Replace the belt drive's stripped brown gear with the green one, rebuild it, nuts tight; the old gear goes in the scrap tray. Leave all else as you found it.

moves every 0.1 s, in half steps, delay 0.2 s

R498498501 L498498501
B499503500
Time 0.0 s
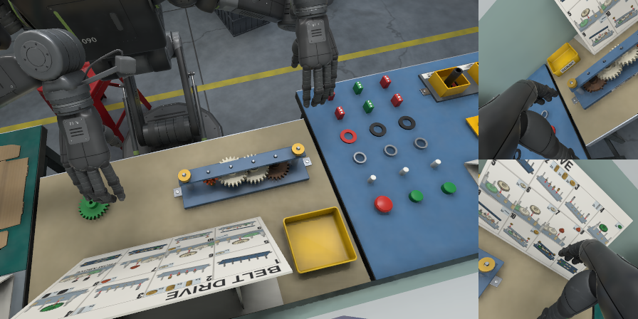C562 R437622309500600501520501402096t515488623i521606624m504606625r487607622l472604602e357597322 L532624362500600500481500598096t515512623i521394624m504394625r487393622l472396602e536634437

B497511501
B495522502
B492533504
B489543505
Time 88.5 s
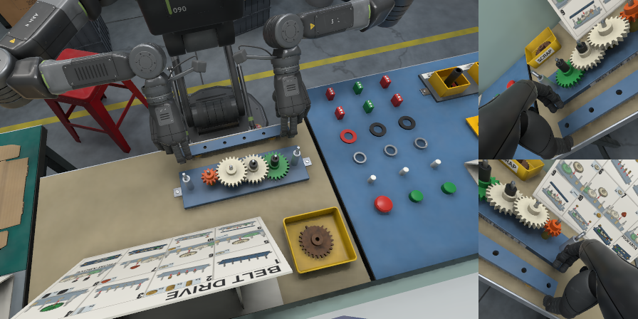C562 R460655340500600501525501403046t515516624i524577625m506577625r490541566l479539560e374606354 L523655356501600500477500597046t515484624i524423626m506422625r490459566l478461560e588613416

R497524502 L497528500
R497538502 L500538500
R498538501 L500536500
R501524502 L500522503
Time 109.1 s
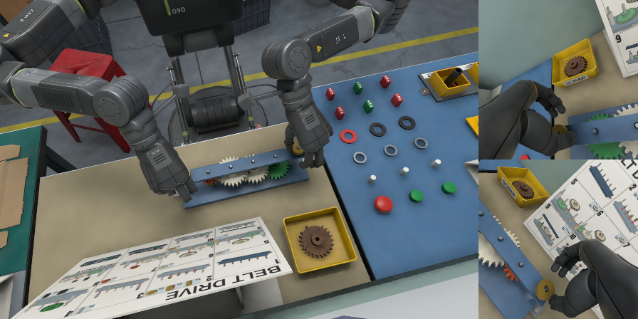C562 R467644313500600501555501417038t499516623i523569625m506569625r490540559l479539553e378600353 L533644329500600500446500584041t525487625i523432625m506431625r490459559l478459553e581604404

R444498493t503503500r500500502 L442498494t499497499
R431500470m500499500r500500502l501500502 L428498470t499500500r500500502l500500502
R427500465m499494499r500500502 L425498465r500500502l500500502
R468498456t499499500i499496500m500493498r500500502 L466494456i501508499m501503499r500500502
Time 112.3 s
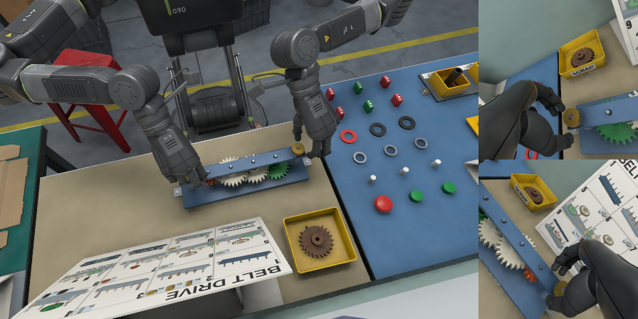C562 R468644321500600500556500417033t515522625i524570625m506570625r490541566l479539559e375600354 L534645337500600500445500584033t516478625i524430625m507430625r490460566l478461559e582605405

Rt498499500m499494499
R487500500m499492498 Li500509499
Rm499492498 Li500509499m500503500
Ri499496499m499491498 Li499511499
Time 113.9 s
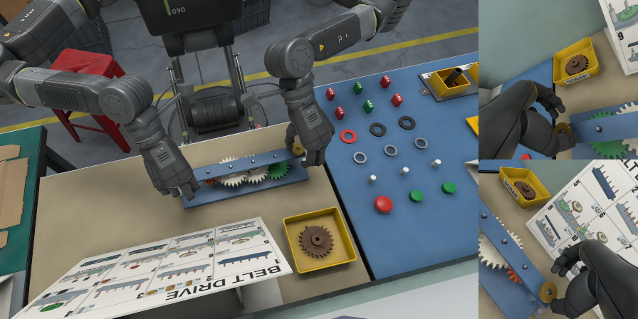C562 R468644313500600501555501417040t501513624i523567625m506569625r490541566l479539559e378599353 L533645329500600500446500584038t525486625i524431625m506434625r490460566l478461559e580604402

R439500484t501502500 L434500483t499498500
R427502468t499499500 L423502469e449498441
R436504464m499493499 L432502464i501508499
R485502451m500494499 L479500453t500501500i500506499m501507499
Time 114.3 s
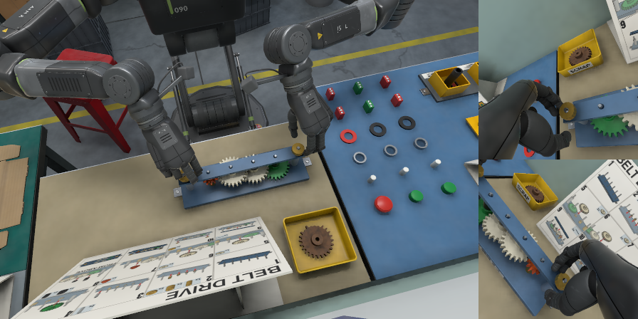C562 R464644318501600500557500418035t516524624i524571625m507576626r490541566l479539559e370600356 L529645334500600499444501583036t515476624i524423626m506427626r490460566l478461559e577604399

R545498457i499492499m500499500 L538496458i500501500m500508498
R590498496i500498500 L588498495m500502500
R583502542 L586500542
R537498573i500501500 L541500572m500499500e546498556
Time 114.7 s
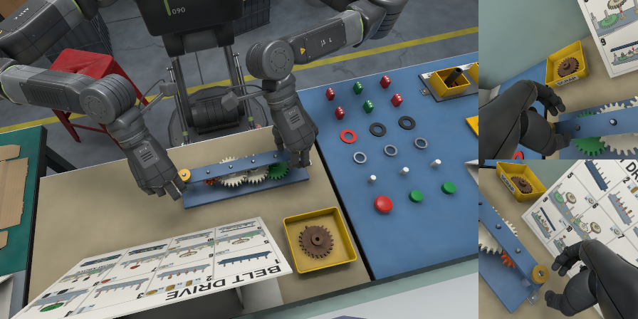C562 R463644310501600501556501417032t515523624i524570625m506570625r490541566l479539559e376600353 L527645325501600500445500584032t515477624i524430625m507430625r490460566l478461559e577604399

R492498567t516512501 L498500565t490492499e518496524
R454500523t506507500 L457498523t496495500e485496481
R436504486t501502500 L438498485t499498500
R425502469 L424498471
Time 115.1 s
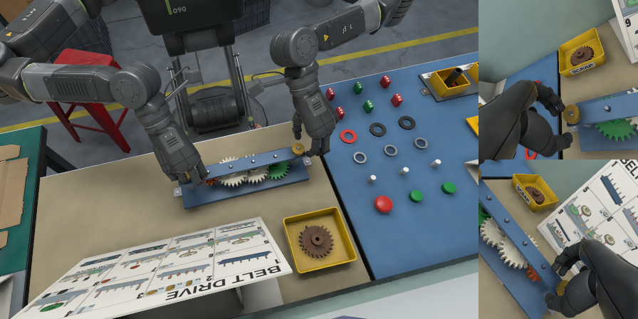C562 R468644321500600500556500417033t516523624i524570625m506571625r490541566l479539559e374600354 L533645337500600499445501583033t515477624i524429626m507430625r490460566l478461559e582604405

R437502465t498499500m499492498 L435498465t501500500i500509499
R483500452t499499500i498493499m499494498 L480500452t501501500i500507499
R542496457i499491499m500499499 L541500455i500501500m500509499
R586494496i500498500m500501500e576490464 L589500494i500499500m500502500e544496547
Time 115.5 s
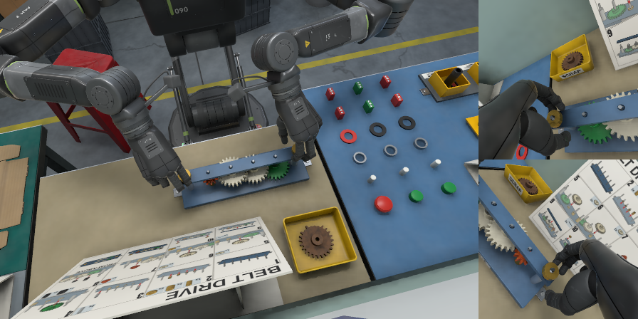C562 R457645315501600501556500417033t515524624i524574625m506570625r490541566l479539559e368601357 L522645330501600500445500584033t515476624i524430626m507426626r490460566l478461559e574605396

R584494543 L585500541
R541494572 L540498571
R496494564t512510500 L495500562t490491499
R456498519t504505500 L456500522t495494499
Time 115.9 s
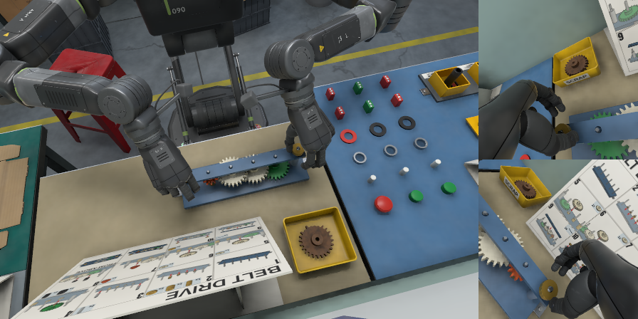C562 R468645315500600501556501417040t509516624i524570625m506570625r490541566l479539559e378600353 L534645330500600500446500584040t523485625i524430625m506430625r490460566l478461560e582604405

R440498481t501501500 L438500485t498498500
R427502465t499500500 L421500467t499500500
R439504461m499493499 L424500458i503502500e451496447
R482504448m499493499 L462498441i505506499
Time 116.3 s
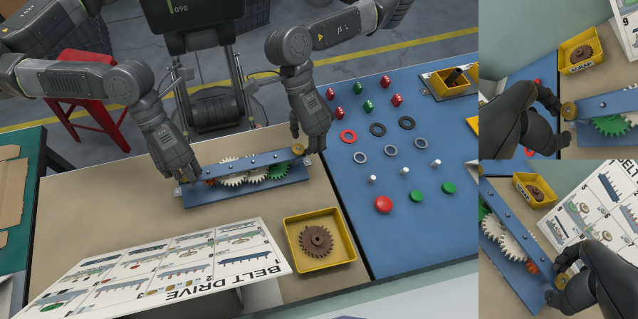C562 R464644318500600500557500418035t516524624i524571625m507576626r490541566l479539559e370600356 L532646335502600501442501582033t514476624i518426626m506430625r490460566l478461559e578605400

R538502458i498492499m500498500 L527500456i502503500m501507499
R591496503i500498500 L586498499i501501500
R591496548i500501500m500501500 L591500546
R546496576i500501500 L547500570t501490499m500499500
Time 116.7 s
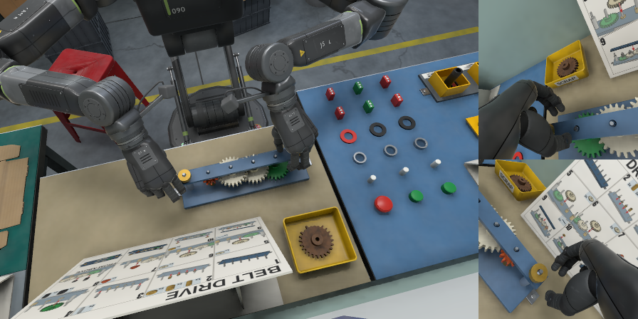C562 R462645310501600501556501417031t515524624i523570625m506569625r490541566l479539559e375600354 L526645325501600501446500584040t514485625i524430625m507430625r490460566l478461560e576604399

R499494567t516511501 L498500562t493487499i500499500e521498524
R455498520t506505500 L456498522t498494499e485494481
R435502482t501501500 L436496484t499500500
R427504468 L423494466t500502500i501501500
